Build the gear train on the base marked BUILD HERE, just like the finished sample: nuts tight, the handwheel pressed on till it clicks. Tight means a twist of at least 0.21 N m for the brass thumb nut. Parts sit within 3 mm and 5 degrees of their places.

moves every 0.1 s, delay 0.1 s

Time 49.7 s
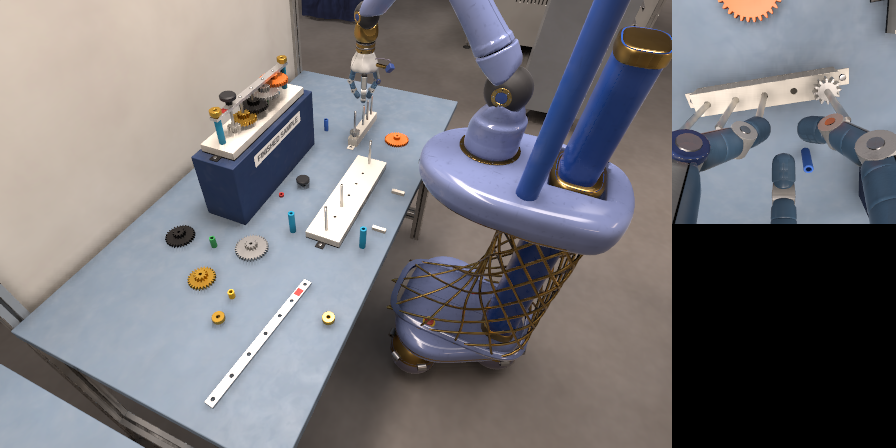C546 R519667564500600498411500455024t500480647i517510647m483510647e555554513

R501513505
R500505501
hold
hold
R501507499
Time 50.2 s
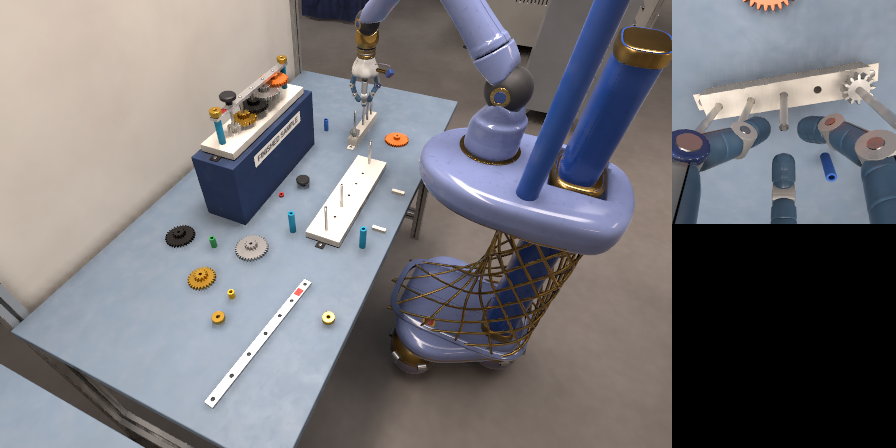C546 R519673569500600499410500456024t500480647i517510647m483510647e553558517

R501515499
R501522500
R500524500
R500520500
R500513500
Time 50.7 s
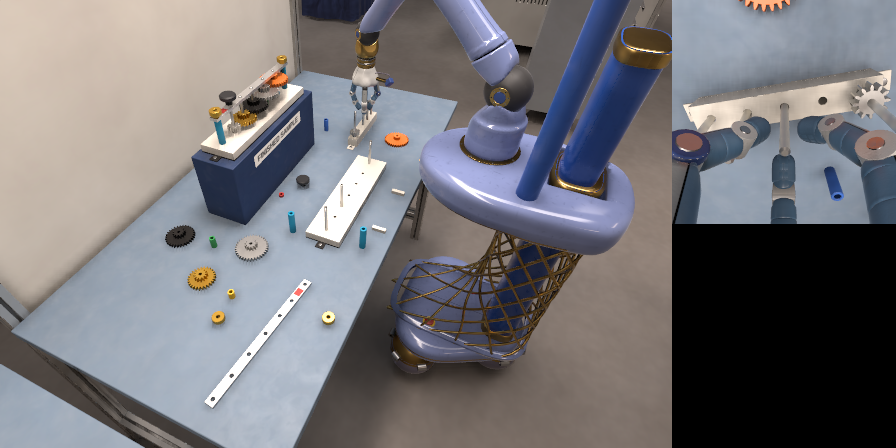C546 R520682569501600499410500456024t500480647i517510647m483510647e551562520

R500506500
hold
hold
hold
Rt500506500i495498500m505497500
hold
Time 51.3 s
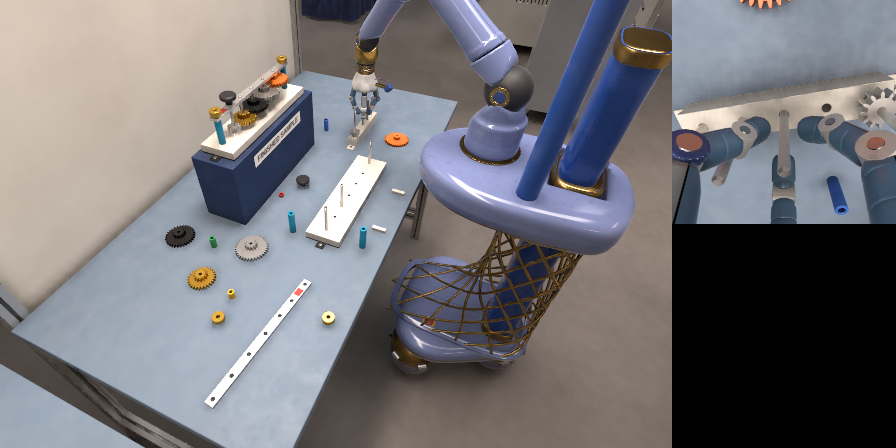C546 R519685569500600499410500456024t500480647i517510647m483510647e550564521

Rt500506500i495498500m505497500
Rt500506500i495497500m505497500
Rt500506500i495497500m505497500
Rt500506500i495497500m505497500
Rt500506499i495497499m506497499
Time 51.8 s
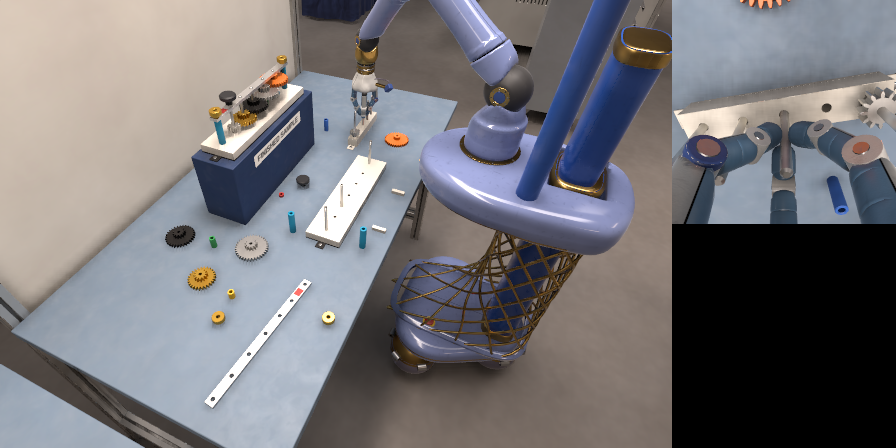C546 R519685569500600499410500456006t500490647i510506647m490506647e550564521

Rt500504497i495497496m506497496
Rt500510494i488492492m513493491
Rt500515491i481489487m519489486
Rt500515491i481489487
hold
